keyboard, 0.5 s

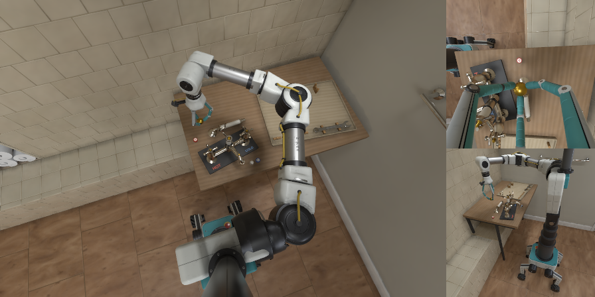R -110 861 472, 1 100 -1, 25 1 97, 24, tips 0 -19 199, 16 9 198, -16 9 199. Base. Camera 1815, 0 93 36, 100 0 0

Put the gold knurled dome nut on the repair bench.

> a45 f101 w28 e28 x14
